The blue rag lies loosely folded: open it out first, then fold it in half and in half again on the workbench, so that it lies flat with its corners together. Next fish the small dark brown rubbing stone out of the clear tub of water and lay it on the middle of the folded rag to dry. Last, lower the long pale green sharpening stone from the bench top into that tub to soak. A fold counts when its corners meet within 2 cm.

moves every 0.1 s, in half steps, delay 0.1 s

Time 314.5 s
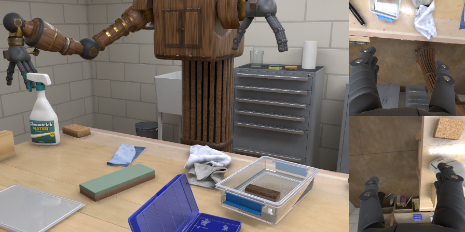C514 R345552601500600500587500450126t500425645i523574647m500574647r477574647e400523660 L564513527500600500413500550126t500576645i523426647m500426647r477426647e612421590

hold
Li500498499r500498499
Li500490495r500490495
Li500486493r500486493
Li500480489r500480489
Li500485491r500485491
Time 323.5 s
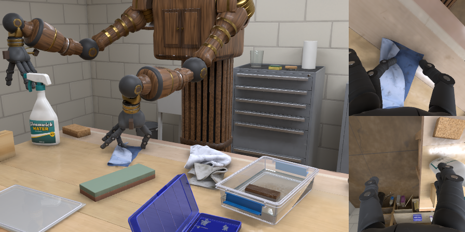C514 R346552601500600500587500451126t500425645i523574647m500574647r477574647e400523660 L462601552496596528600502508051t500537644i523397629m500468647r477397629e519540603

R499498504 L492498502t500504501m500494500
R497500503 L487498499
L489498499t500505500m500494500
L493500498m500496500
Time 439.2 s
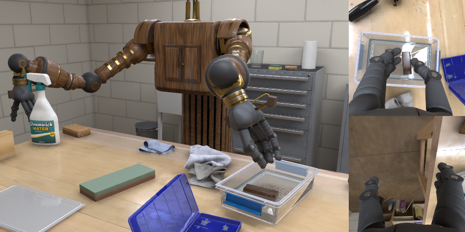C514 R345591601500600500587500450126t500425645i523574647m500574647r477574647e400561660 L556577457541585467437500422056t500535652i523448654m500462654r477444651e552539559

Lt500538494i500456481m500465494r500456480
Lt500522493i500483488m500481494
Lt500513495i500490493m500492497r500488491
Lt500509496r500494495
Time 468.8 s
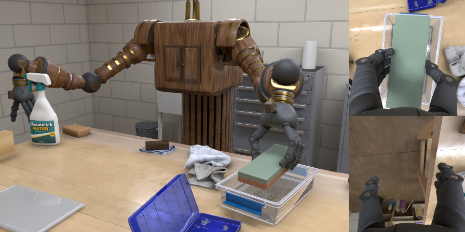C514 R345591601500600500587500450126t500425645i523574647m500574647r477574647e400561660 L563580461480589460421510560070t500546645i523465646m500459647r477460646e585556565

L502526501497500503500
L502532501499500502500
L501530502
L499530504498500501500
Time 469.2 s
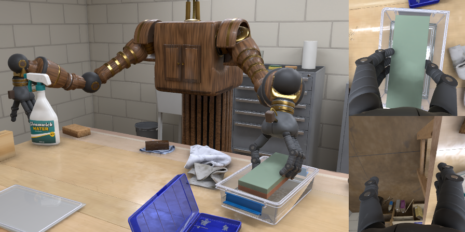C514 R345591601500600500587500450126t500425645i523574647m500574647r477574647e400561660 L563588460479589458421510560070t500546645i523465646m500459647r477459646e586559567

L499528504
L501522504
L501518504
L501516504
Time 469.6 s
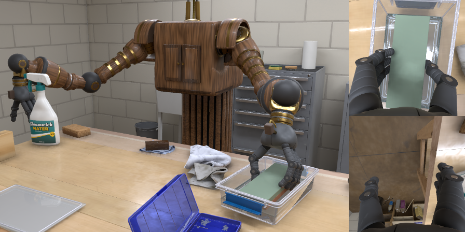C514 R345591601500600500587500450126t500425645i523574647m500574647r477574647e400561660 L563594461479588458421510560070t500546645i523465646m500459647r477459646e586561568

L499514504t500474496i500512499
L499510504
L501506502
L501504502
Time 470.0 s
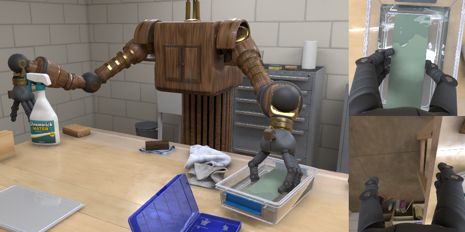C514 R345591601500600500587500450126t500425645i523574647m500574647r477574647e400561660 L563598461479588457421510560070t500546645i523465646m500459647r477460646e586562569

hold
hold
hold
Lt500476497i500510499m500515498r500512499
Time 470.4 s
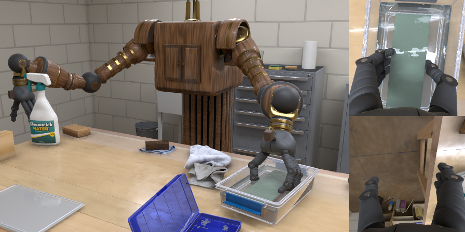C514 R345591601500600500587500450126t500425645i523574647m500574647r477574647e400561660 L563598461479588457421510560070t500546645i523465646m500459647r477460646e587563569

Lt500487499i500501500m500506499r500504500
Lt500499500i500490500m500496499r500495500
Lt500504500i500486500m500493499r500492500
Lt500505500i500485501m500493500r500493500
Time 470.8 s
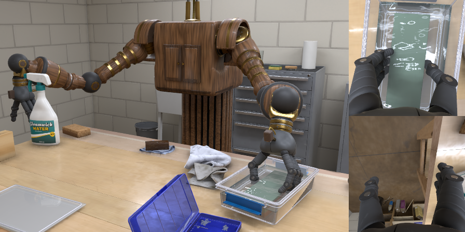C514 R345591601500600500587500450126t500425645i523574647m500574647r477574647e400561660 L563598461479588457421510560074t500547645i523458646m500455646r477455647e586562569

L500496500t500506500i500491500m500495500r500495500
L500486500t500503500i500498500m500498500r500498500
L500470500t500501500
L501450502
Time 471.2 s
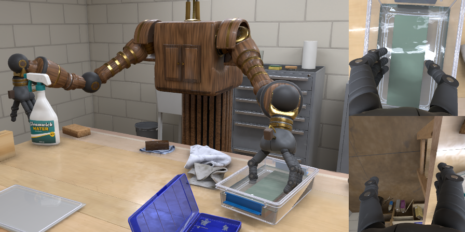C514 R345591601500600500587500450126t500425645i523574647m500574647r477574647e400561660 L563596461479588458421510560083t500551645i523450647m500451647r477451647e586562569

L501436502
L502422501
L504410505t500504500i500496500m500496500r500496500
L504406515t500513500i500488500m500488500r500488500
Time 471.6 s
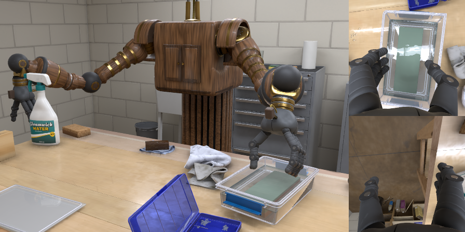C514 R345591601500600500587500450126t500425645i523574647m500574647r477574647e400561660 L563582461479588458421510560083t500551645i523450647m500451646r477450647e587558567

L505408526i500487500m500487500r500487500
L511414540t500511500
L516424549
L512456534
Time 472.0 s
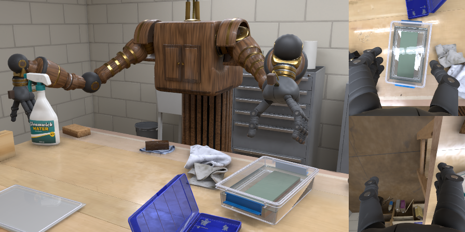C514 R345591601500600500587500450126t500425645i523574647m500574647r477574647e400561660 L565562468479588457421511560108t500563645i523438647m500438647r477438647e590553565

L504486513t500501500
hold
hold
hold
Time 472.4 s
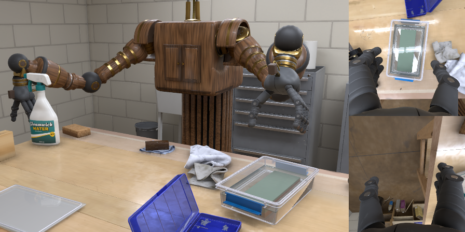C514 R345591601500600500587500450126t500425645i523574647m500574647r477574647e400561660 L566559471479588458421510560110t500565645i523437647m500437647r477437647e594553566

hold
L502498499
hold
hold
